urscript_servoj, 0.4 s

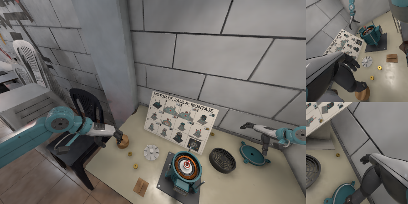R joints -32 104 -9 90 119 -8 -16, 417 -560 912, 0 0 -100, 100 0 0, 96, tips 15 -29 113, 21 123 113, 4 123 114. L joints 43 58 -45 122 80 -66 -20, 388 181 986, 0 0 -100, -33 94 0, 48, tips 15 -16 125, 24 -78 125, 6 -79 126. Torso joints 364. Base. Camera 135 -4 1431, 77 -3 -63, -4 -100 0
servoj([-0.5593, 1.8067, -0.1505, 1.5645, 2.0790, -0.1413, -0.2758]) # right
rq_move(0) # right
set_thumb([0.015, -0.029, 0.113]) # right
set_index([0.021, 0.123, 0.113]) # right
set_middle([0.004, 0.123, 0.114]) # right
servoj([0.7583, 1.0107, -0.7905, 2.1360, 1.4004, -1.1534, -0.3522]) # left
rq_move(129) # left
set_thumb([0.015, -0.016, 0.125]) # left
set_index([0.024, -0.078, 0.125]) # left
set_middle([0.006, -0.079, 0.126]) # left
set_torso([0.364])
set_base([0.000, 0.000, 0.0000])

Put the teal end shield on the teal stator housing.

servoj([-0.9037, 2.0069, -0.1582, 1.5111, 2.3680, 0.1729, -0.1025]) # right
set_index([0.021, 0.122, 0.113]) # right
servoj([0.7588, 1.0119, -0.7894, 2.1378, 1.4013, -1.1536, -0.3512]) # left
rq_move(128) # left
set_thumb([0.015, -0.015, 0.125]) # left
set_index([0.024, -0.078, 0.126]) # left
set_base([0.000, 0.000, 0.0001])
